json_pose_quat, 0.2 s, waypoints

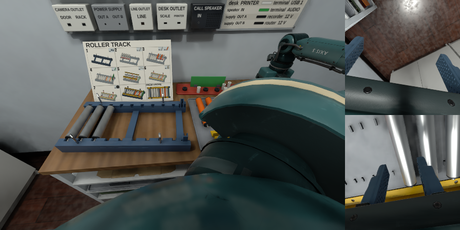R 82 -690 105, 0 0 -100, -71 -70 0, 43. L 433 341 256, 0 0 -100, 0 100 0, 110. Base. Head -50 45. Camera 82 -62 454, 46 -53 -71, -76 -65 0
{"right": {"position": [0.082, -0.690, 0.105], "rotation": [0.001, 0.923, -0.386, -0.001], "gripper": 0.043}, "left": {"position": [0.433, 0.341, 0.256], "rotation": [0.000, 0.001, 1.000, -0.001], "gripper": 0.110}, "base": [0.000, 0.000, 0.000], "head": [-0.864, 0.792]}

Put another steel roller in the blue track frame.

{"right": {"position": [0.082, -0.690, 0.093], "rotation": [0.002, 0.923, -0.386, -0.001]}, "left": {"position": [0.433, 0.340, 0.257]}, "head": [-0.863, 0.791]}
